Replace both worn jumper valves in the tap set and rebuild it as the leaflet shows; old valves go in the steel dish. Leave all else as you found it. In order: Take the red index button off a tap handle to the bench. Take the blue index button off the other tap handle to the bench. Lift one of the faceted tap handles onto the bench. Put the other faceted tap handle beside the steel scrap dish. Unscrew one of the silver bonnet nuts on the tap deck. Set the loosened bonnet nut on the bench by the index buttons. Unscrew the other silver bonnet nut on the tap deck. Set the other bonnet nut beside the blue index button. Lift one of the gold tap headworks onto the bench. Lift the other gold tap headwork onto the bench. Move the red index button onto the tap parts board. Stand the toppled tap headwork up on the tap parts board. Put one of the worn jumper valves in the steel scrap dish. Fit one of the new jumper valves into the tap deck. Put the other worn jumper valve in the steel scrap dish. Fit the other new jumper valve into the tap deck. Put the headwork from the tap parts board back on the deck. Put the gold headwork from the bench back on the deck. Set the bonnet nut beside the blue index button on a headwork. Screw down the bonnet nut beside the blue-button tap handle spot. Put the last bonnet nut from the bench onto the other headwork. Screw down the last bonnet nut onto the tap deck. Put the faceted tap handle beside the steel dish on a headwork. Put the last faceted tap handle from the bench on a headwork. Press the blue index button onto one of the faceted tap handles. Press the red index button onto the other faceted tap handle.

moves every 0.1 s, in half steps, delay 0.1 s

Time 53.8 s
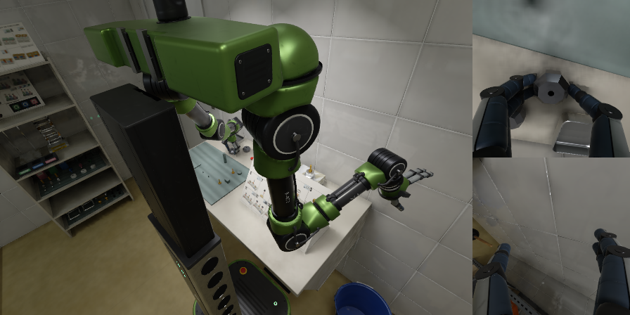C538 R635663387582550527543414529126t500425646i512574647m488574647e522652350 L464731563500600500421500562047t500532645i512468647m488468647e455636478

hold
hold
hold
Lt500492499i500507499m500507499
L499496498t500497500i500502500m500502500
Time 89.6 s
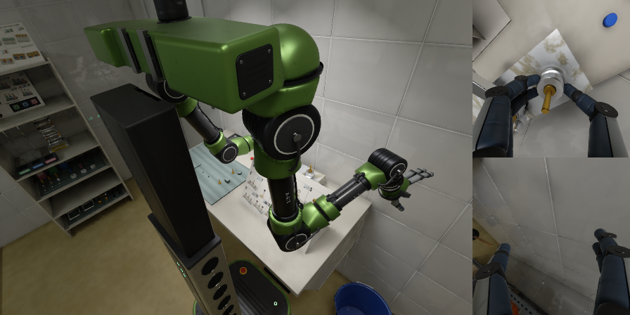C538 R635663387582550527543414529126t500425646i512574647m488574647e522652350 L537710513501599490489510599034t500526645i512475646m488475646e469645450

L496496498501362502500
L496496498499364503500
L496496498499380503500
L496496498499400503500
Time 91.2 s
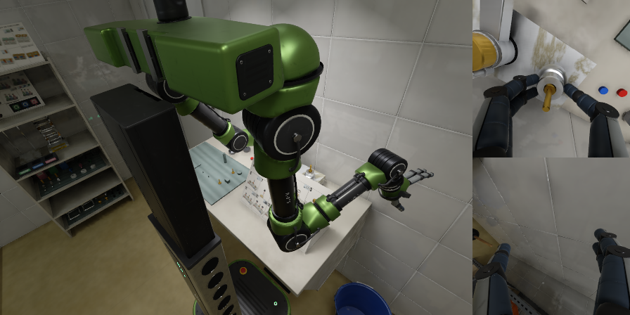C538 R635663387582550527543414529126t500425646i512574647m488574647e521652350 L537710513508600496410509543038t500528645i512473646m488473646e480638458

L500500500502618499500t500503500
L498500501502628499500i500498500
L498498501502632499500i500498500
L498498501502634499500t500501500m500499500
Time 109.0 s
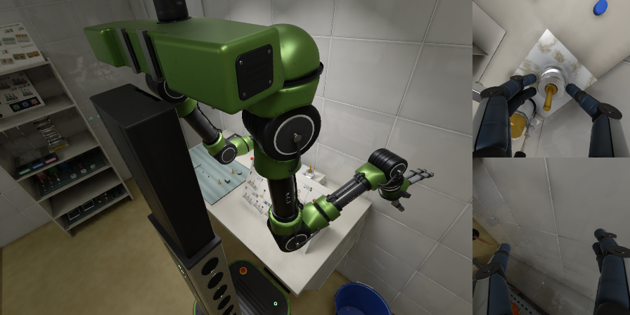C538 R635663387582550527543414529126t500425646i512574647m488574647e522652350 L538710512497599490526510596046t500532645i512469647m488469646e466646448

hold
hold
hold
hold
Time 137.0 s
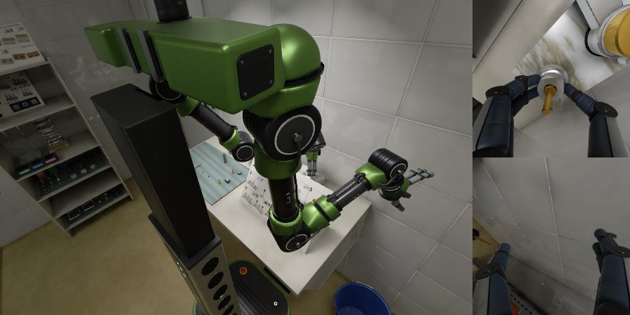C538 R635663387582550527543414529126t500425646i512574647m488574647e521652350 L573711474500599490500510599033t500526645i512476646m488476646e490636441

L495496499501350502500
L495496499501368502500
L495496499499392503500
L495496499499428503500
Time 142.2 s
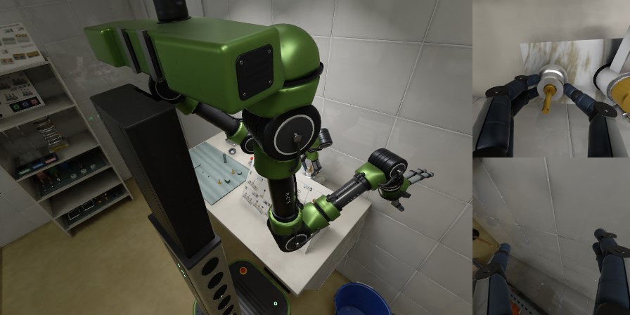C538 R635663387582550527543414529126t500425646i512574647m488574647e521652350 L572710474507600493436510576033t500526645i512475647m488476647e498630443

L496496498499428503500
L497496499499460503500
hold
hold
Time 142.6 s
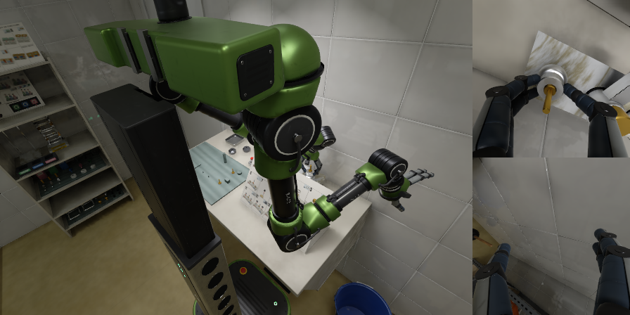C538 R635663387582550527543414529126t500425646i512574647m488574647e521652350 L572710474507600496412508546033t500526645i512475647m488476647e505623446

hold
L497498499
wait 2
L497498499499504498500t500488496i500510497m500510497
L497498499500512500500t500496499i500503499m500503499
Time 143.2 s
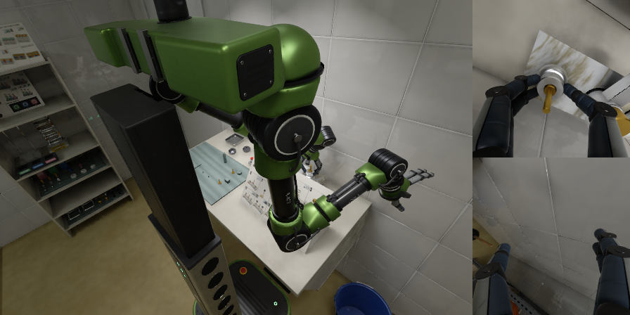C538 R635663387582550527543414529126t500425646i512574647m488574647e521652350 L572710474507600496411508545033t500526645i512475647m488476647e506622446

L497498499500532500500t500501500i500499500m500499500
L498500501500554500500t500502500i500498500m500498500
L498500501499584498500t500503500i500497500m500496500
L498500501499610498500t500504500i500496500m500495500
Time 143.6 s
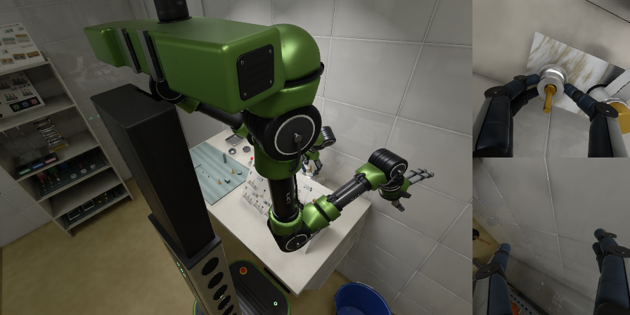C538 R635663387582550527543414529126t500425646i512574647m488574647e522652350 L572710474507600495418508556037t500528645i512474647m488475647e504624445

L498498501500630500500t500505500i500495500m500495500
L498498501502640499500t500504500
L497498502502644499500t500502500i500498500m500498500
L497498502502646499500
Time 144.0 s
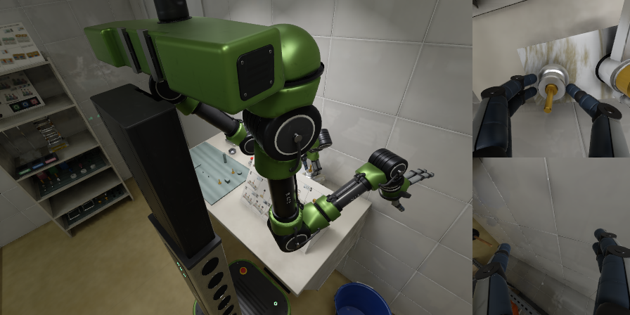C538 R635663387582550527543414529126t500425646i512574647m488574647e521652350 L573710474503599490467510594046t500533645i512469647m488470647e496632442

L497498502503648498500t500499500
L498498501503644498500
L498498501502628496500
L501496502502604496500
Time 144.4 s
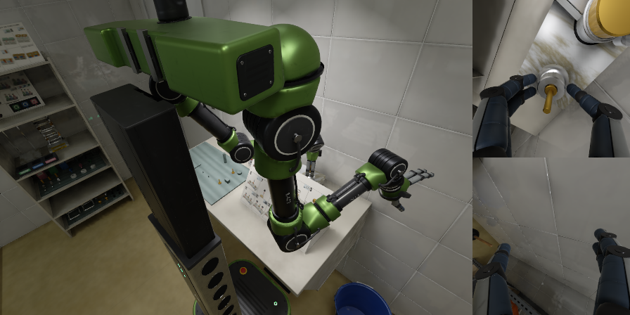C538 R635663387582550527543414529126t500425646i512574647m488574647e522652350 L573711474495599491543510590047t500533645i512469647m488469647e485639440

L499496503501568497500
L499498503501538497500
hold
hold
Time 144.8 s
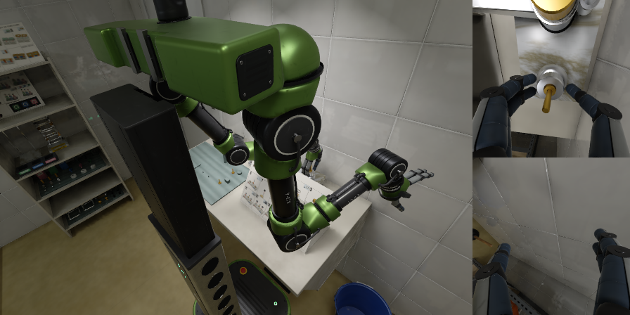C538 R635663387582550527543414529126t500425646i512574647m488574647e522652350 L573710474493600495578509562047t500533645i512469647m488469647e481641441

hold
hold
Lt500496500i500504500m500504500
Lt500495500i500505500m500505500
Li500505500m500505500
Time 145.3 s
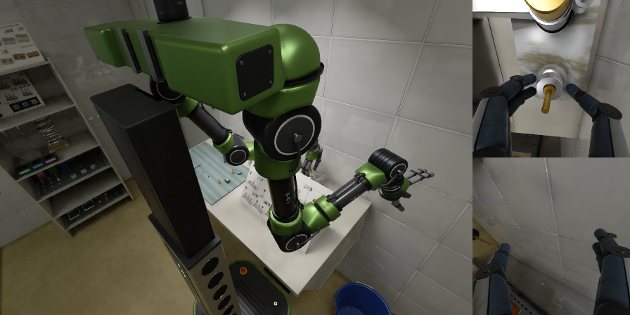C538 R635663387582550527543414529126t500425646i512574647m488574647e522652350 L573710474493600495579509560046t500532645i512469647m488469647e481642441

Lt500495500i500505500m500505500
L497498499t500495500i500505500m500505500
Lt500500501i500501500m500501500
Lt500495499i500505499m500505499
Lt500488496i500509497m500510497
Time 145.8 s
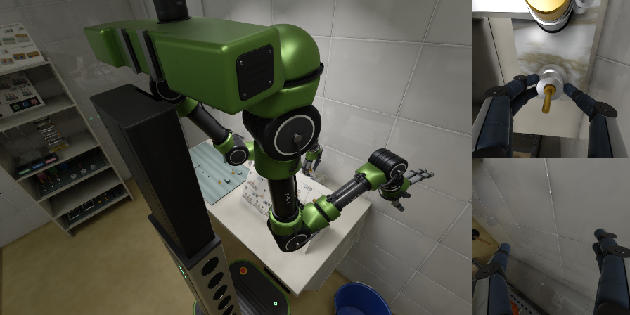C538 R635663387582550527543414529126t500425646i512574647m488574647e522652350 L573710474493600495579509560036t500527646i512473647m488474647e481642441

L497498499500496500500t500483494i500513496m500513496
L497498499500478500500
L496496500500452500500i500514496m500514496
L495496499500418500500t500484495
L495496499501388502500
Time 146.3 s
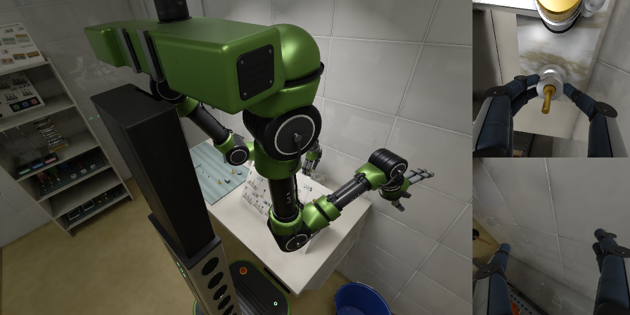C538 R635663387582550527543414529126t500425646i512574647m488574647e522652350 L573710474494600493570509571034t500526645i512475646m488475647e481641440

L496496500501368502500
L496496500503356501500
L495496499503350501500
L495494499503348501500
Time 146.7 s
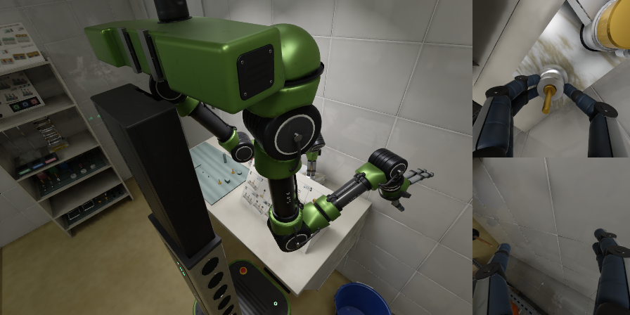C538 R635663387582550527543414529126t500425646i512574647m488574647e521652350 L573710474499600490510510599034t500526645i512475646m488475646e488638440

L495496499501348502500
L495496499501350502500
L495494499501368502500
L495494499501392502500
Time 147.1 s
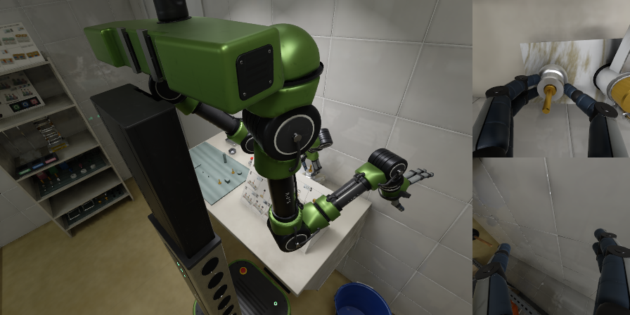C538 R635663387582550527543414529126t500425646i512574647m488574647e521652350 L572710474506600493436509576034t500526645i512475646m488476646e498630443

L495494499501428502500
hold
L496496498498482501500
hold
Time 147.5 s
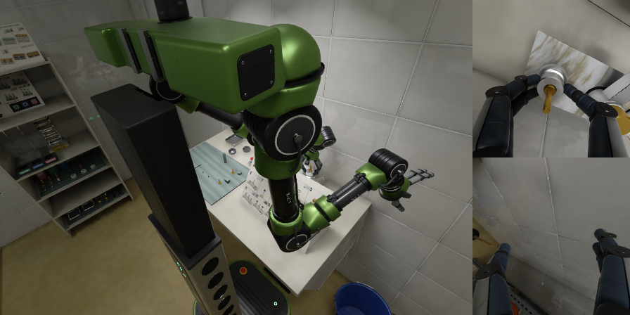C538 R635663387582550527543414529126t500425646i512574647m488574647e521652350 L572710474508600497413508548034t500526645i512475646m488475646e505623446

hold
L497496499
hold
hold
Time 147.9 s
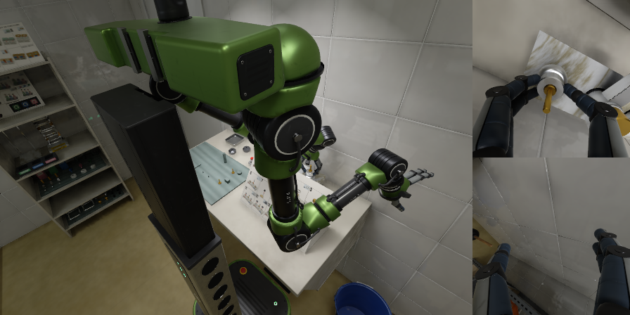C538 R635663387582550527543414529126t500425646i512574647m488574647e521652350 L572710474507600496411508545034t500526645i512475646m488475646e506622446

L496496500500506500500t500487497i500509498m500509498
L496498500500514500500t500496499i500503499m500503499
L497498499500532500500t500501500i500499500m500499500
L497498499500552500500t500502500i500498500m500498500
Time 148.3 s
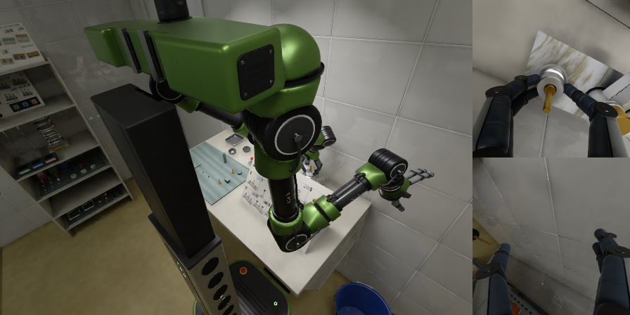C538 R635663387582550527543414529126t500425646i512574647m488574647e521652350 L572710474507600496413508549035t500527645i512475647m488475647e506622446

L498498501499582498500t500503500i500497500m500497500
L498498501499610498500t500504500i500496500m500496500
L498498501500630500500t500505500i500496500m500495500
L498498501502640499500t500503500i500497500
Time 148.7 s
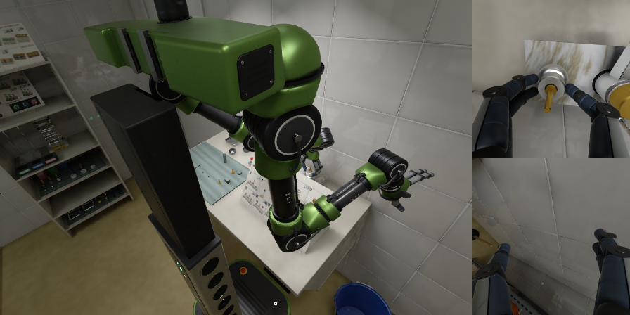C538 R635663387582550527543414529126t500425646i512574647m488574647e521652350 L573710474505600492442509581042t500531645i512471647m488471647e501628444

L497498502502644499500t500501500
L497498502502646499500
L497498502502648499500
L498498501502644499500
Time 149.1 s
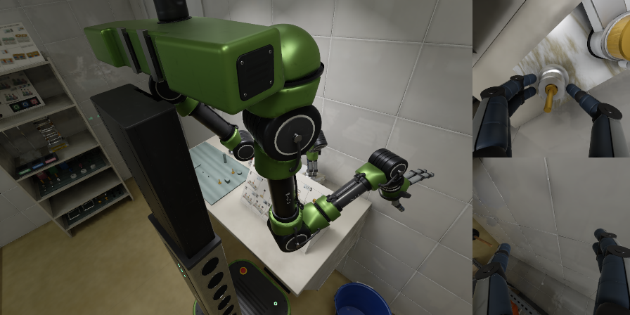C538 R635663387582550527543414529126t500425646i512574647m488574647e522652350 L573710474498599490514510598047t500533645i512469647m488469647e490636441

L499498503503628498500
L501498502502604496500
L501496502502570496500
L498498501
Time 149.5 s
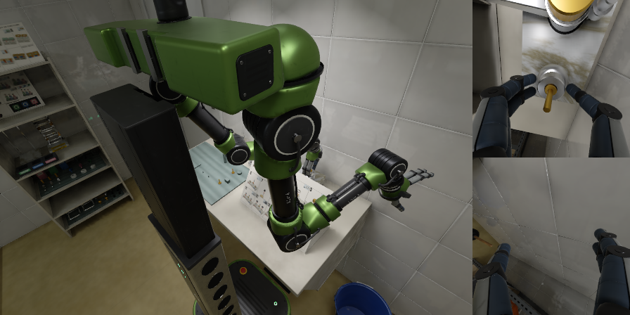C538 R635663387582550527543414529126t500425646i512574647m488574647e522652350 L573710474493600494572509569047t500533645i512469647m488469647e482641440

L498498501
hold
hold
hold
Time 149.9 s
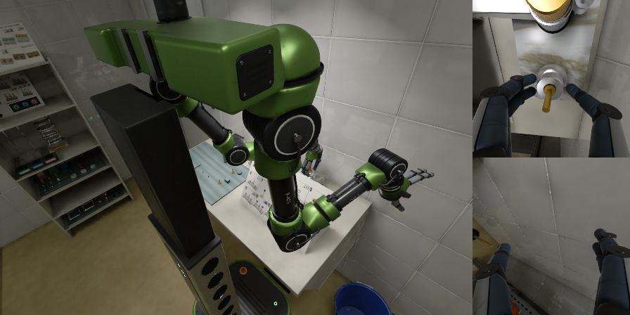C538 R635663387582550527543414529126t500425646i512574647m488574647e522652350 L573710474493600495579509560047t500533645i512469647m488469647e481642440

Lt500496500i500504500m500504500
Lt500495500i500505500m500505500
Li500505500m500505500
Lt500495500i500505500m500505500
Lt500495500i500505500m500505500
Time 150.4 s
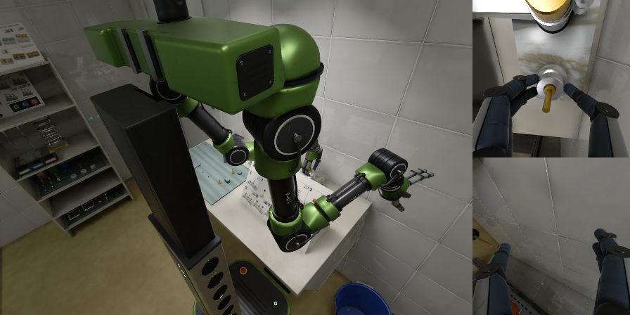C538 R635663387582550527543414529126t500425646i512574647m488574647e522652350 L573710474493600495579509560037t500528645i512474647m488473647e481642441

Lt500500501i500501500m500501500
Lt500495498i500505498m500505498
Lt500488496i500509497m500509497
L497498499500496500500t500483494i500513496m500513496
L498496501500478500500
L498496501497452499500i500513497m500513497
L496496500497418499500
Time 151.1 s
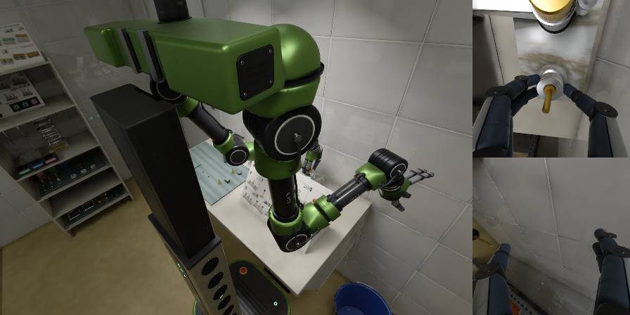C538 R635663387582550527543414529126t500425646i512574647m488574647e522652350 L573710474493600495576509564033t500525645i512475646m488475646e481642440

L496496500500390500500
L496496500500368500500
L496496500501356502500
L496496500503350501500
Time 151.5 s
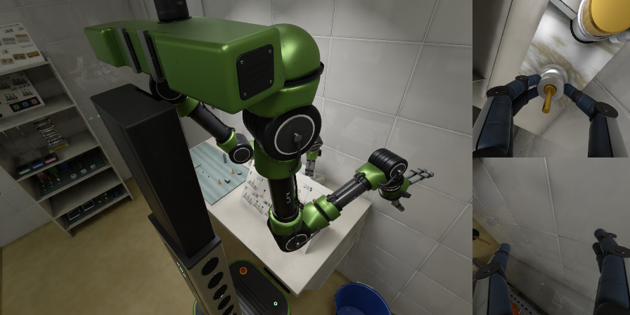C538 R635663387582550527543414529126t500425646i512574647m488574647e522652350 L573710474497599490529510595033t500526645i512476647m488475646e485639440

L495496499504348502500
L495496499502348503500
L495496499501352502500
L495494499501368502500
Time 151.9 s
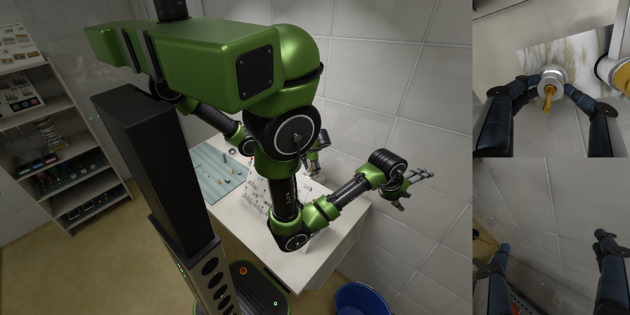C538 R635663387582550527543414529126t500425646i512574647m488574647e521652350 L572710474505600492452510587033t500526645i512476647m488476646e496632442

L495494499501392502500
L495496499499428503500
L496496500499460503500
hold
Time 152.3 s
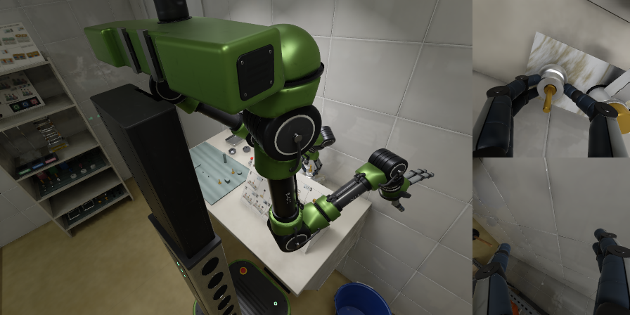C538 R635663387582550527543414529126t500425646i512574647m488574647e521652350 L572710474508600496413509549033t500526645i512476647m488476646e504624445

hold
L497496499
hold
hold
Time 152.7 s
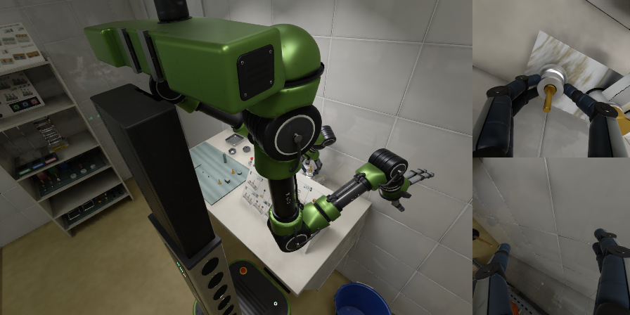C538 R635663387582550527543414529126t500425646i512574647m488574647e521652350 L572710474507600496411508545033t500526645i512476647m488476646e506622446

L497496499499506498500t500488497i500509498m500509498
L497498499499514498500t500496499i500503499m500503499
L497498499500532500500t500501500i500499500m500499500
L498498501500552500500t500502500i500498500m500498500
L498498501500582500500t500503500i500497500m500497500
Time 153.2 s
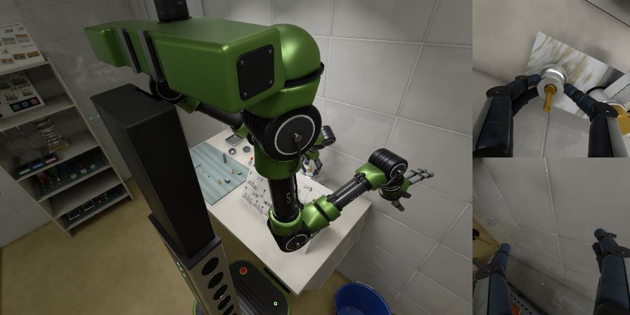C538 R635663387582550527543414529126t500425646i512574647m488574647e521652350 L572710474507600495414509551035t500527645i512475647m488475647e505623446

L498498501499610498500t500504500i500496500m500496500
L498498501500630500500t500505500i500494500m500495500
L497498502502640499500t500503500i500496500
L497498502502644499500
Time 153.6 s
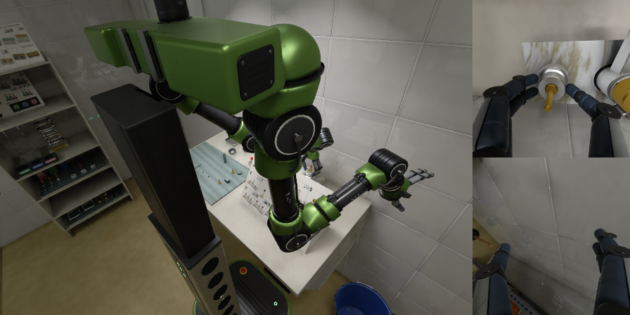C538 R635663387582550527543414529126t500425646i512574647m488574647e521652350 L573710474504599491450510586043t500531645i512471647m488471647e498630443

L497498502502646499500
L498498501501648497500
L498498501502644496500
L499498503502628496500
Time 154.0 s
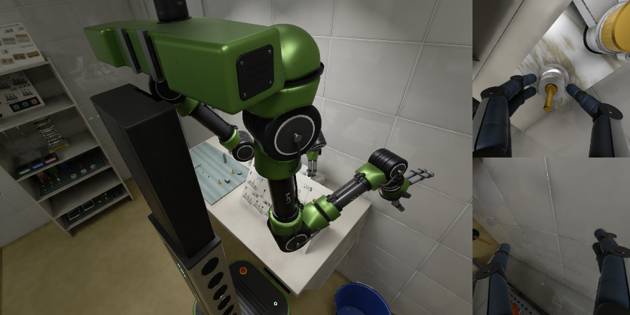C538 R635663387582550527543414529126t500425646i512574647m488574647e522652350 L573710474497599490524511596047t500533645i512469647m488469647e488638440

L499498503502604496500
L499498503502568496500
L498498501501538497500
hold
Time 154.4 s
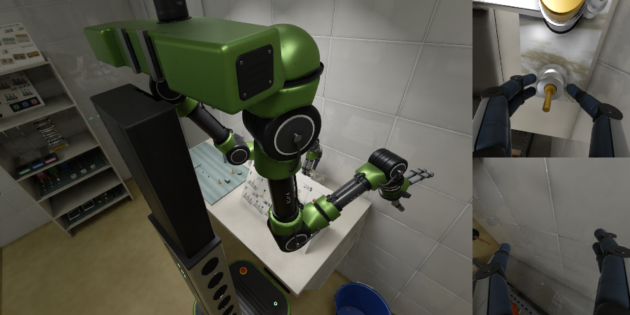C538 R635663387582550527543414529126t500425646i512574647m488574647e522652350 L573710474493600494575510566047t500533645i512469647m488469647e482641441

hold
hold
hold
Lt500496501i500505500m500504500
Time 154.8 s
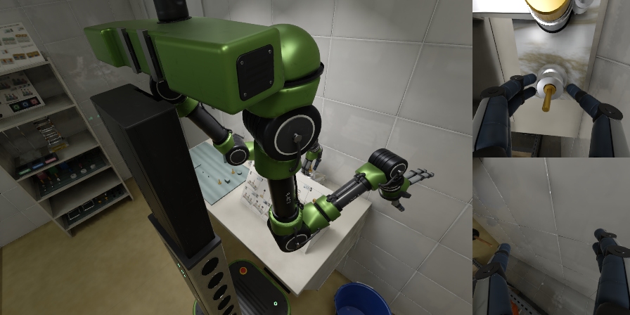C538 R635663387582550527543414529126t500425646i512574647m488574647e522652350 L573710474493600494580509560047t500533645i512469647m488469647e481642441

Li500506500m500505500
Lt500496500m500505500
Lt500495500i500506500m500505500
Lt500494500i500501500m500505500
Lt500495500m500505500
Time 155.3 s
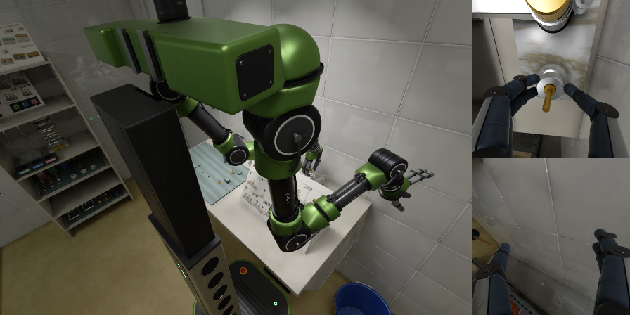C538 R635663387582550527543414529126t500425646i512574647m488574647e522652350 L573710474493600494579509560038t500528646i512474647m488473647e481642441

Lt500497499i500504499m500503499
Lt500492497i500510497m500507498
L497498499500496500500t500489496i500512497m500509497
L498498501502478499500
L498496501502452499500m500510497
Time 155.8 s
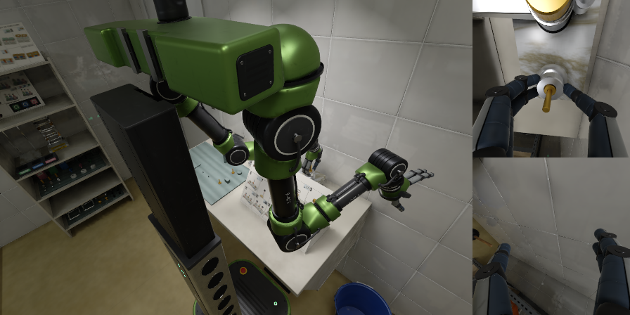C538 R635663387582550527543414529126t500425646i512574647m488574647e522652350 L573710474493600494579509561033t500526645i512475647m488475647e481642441

L496496500500418500500t500489497
L496496500500390500500
L496498500500368500500m500509498
L496498500502356499500t500487496i500511497m500510497
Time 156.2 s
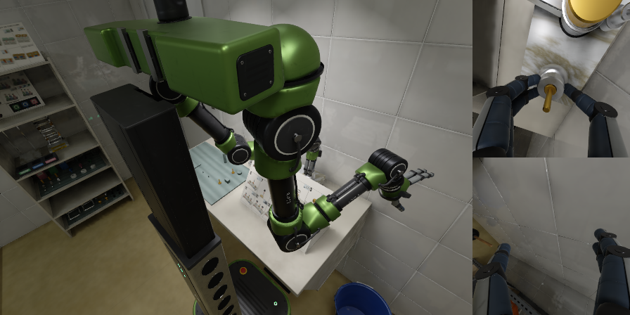C538 R635663387582550527543414529126t500425646i512574647m488574647e522652350 L573710474496600491547510588033t500526645i512476647m488476646e483640440

L496496500503350501500t500485495i500512496m500511497
L496496500503348501500t500484495i500514496m500512497
L496496500501348502500
L495496499501352502500i500513496
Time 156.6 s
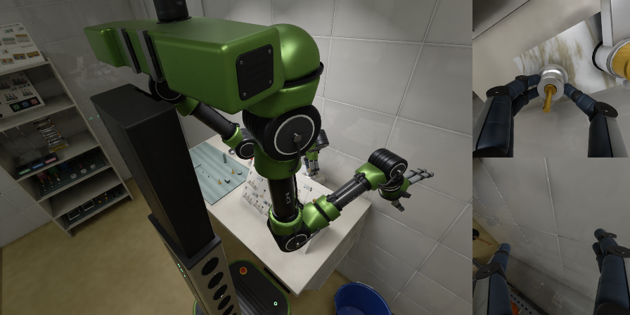C538 R635663387582550527543414529126t500425646i512574647m488574647e521652350 L573710474504600491470510595032t500526645i512476646m488476646e493635441

L495496499499368503500
L495496499499392503500
L495496499499428503500
hold
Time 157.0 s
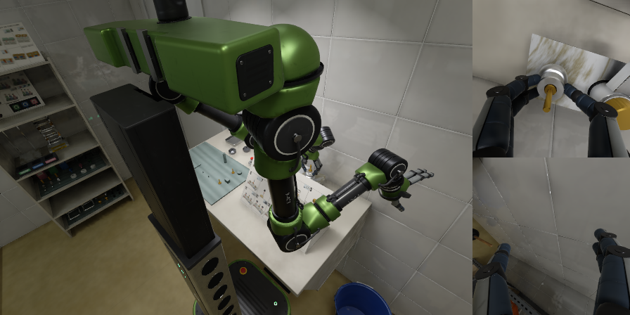C538 R635663387582550527543414529126t500425646i512574647m488574647e521652350 L572710474508600495417509555032t500526645i512476646m488476646e503626445

hold
hold
hold
hold
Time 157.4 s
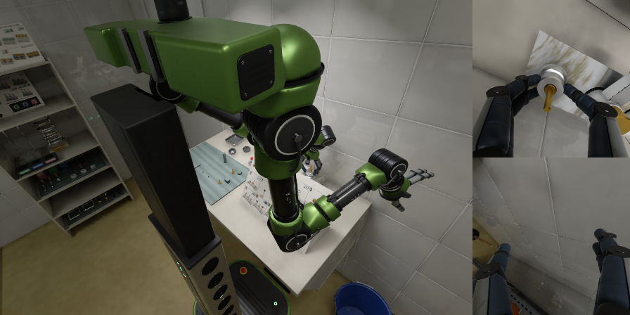C538 R635663387582550527543414529126t500425646i512574647m488574647e521652350 L572710474508600496411508546032t500526645i512476646m488476647e505623446

L497498499500504500500t500488496i500510497m500509497
L497498499500512500500t500496499i500503499m500503499
L498498501500530500500t500501500i500499500m500499500
L498498501500552500500t500502500i500498500m500498500
L498498501499584498500t500503500i500497500m500497500
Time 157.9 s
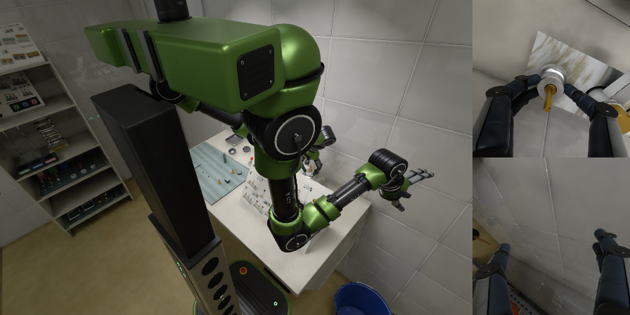C538 R635663387582550527543414529126t500425646i512574647m488574647e521652350 L572710474507600496414508550034t500527645i512475647m488476646e505623446

L498500501499610498500t500504500i500496500m500496500
L498500501500630500500t500505500i500495500m500494500
L498498501502640499500
L498498501502644499500t500501500m500497500
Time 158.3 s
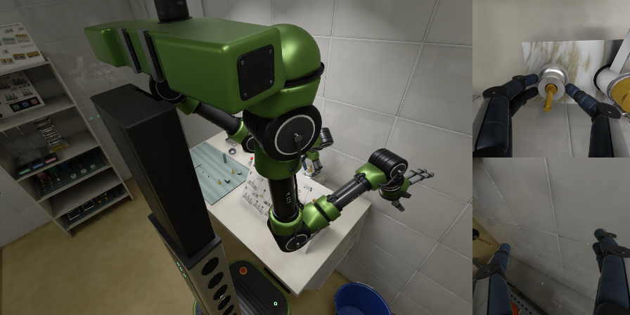C538 R635663387582550527543414529126t500425646i512574647m488574647e521652350 L573710474505600491449510586043t500531645i512471647m488472647e498630443

L497498502502646499500
L497498502503648498500
L498498501503644498500
L498498501502628496500
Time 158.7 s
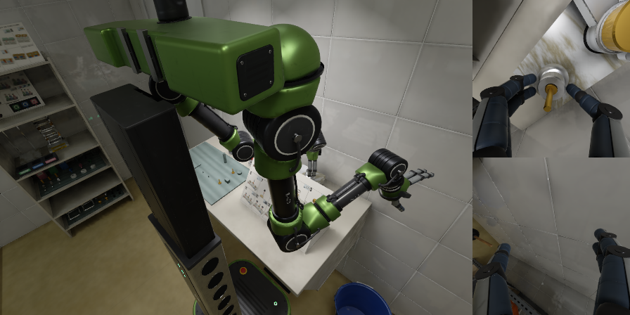C538 R635663387582550527543414529126t500425646i512574647m488574647e522652350 L573710474498599490514510598047t500533645i512469647m488469647e488638440

L501496502502604496500
L499496503502570496500
hold
L498498501
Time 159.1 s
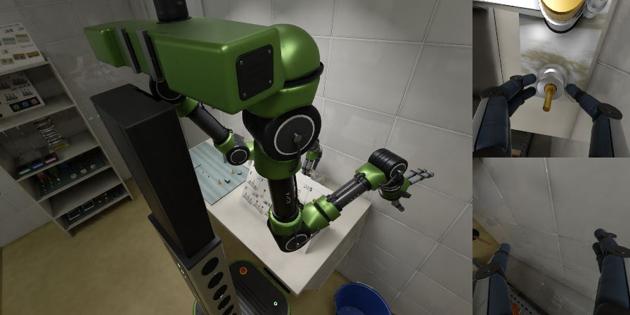C538 R635663387582550527543414529126t500425646i512574647m488574647e522652350 L573710474493600494575509566046t500532645i512469647m488469647e482641440

hold
hold
hold
Lt500497500i500504500m500504500
Lt500496500i500505500m500505500
